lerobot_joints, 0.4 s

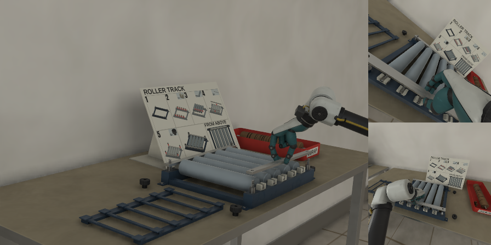R joints 4 39 108 26 -74 26, 467 -422 107, 1 2 -100, 97 -25 0, 14, tips 15 31 124, 23 60 125, 6 61 125, -10 43 56, -22 42 51. Torso joints 428. Base. Camera 90 1221 532, 39 -90 -19, -91 -40 5
{"j1.pos": 4.3, "j2.pos": 39.2, "j3.pos": 107.7, "j4.pos": 26.0, "j5.pos": -73.5, "j6.pos": 26.3, "grip.pos": 14, "thumb_x.pos": 14.6, "thumb_y.pos": 31.4, "thumb_z.pos": 124.0, "index_x.pos": 23.3, "index_y.pos": 59.9, "index_z.pos": 125.2, "middle_x.pos": 6.1, "middle_y.pos": 60.5, "middle_z.pos": 125.2, "ring_x.pos": -10.3, "ring_y.pos": 42.9, "ring_z.pos": 56.3, "little_x.pos": -21.7, "little_y.pos": 41.5, "little_z.pos": 51.4, "t1.pos": 428.0, "forward.pos": 0.0, "left.pos": 0.0, "turn_left.pos": 0.0}

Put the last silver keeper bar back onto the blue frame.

{"j1.pos": 2.1, "j2.pos": 40.0, "j3.pos": 107.9, "j4.pos": 26.1, "j5.pos": -71.7, "j6.pos": 27.1, "grip.pos": 1, "thumb_x.pos": 18.6, "thumb_y.pos": 62.5, "thumb_z.pos": 111.0, "index_x.pos": 20.3, "index_y.pos": 41.2, "index_z.pos": 117.3, "middle_x.pos": 5.4, "middle_y.pos": 46.4, "middle_z.pos": 118.8, "ring_x.pos": -10.7, "ring_y.pos": 42.5, "ring_z.pos": 55.7, "little_x.pos": -20.9, "little_y.pos": 40.6, "little_z.pos": 52.2, "t1.pos": 428.0, "forward.pos": -0.1, "left.pos": 0.1, "turn_left.pos": 0.0}
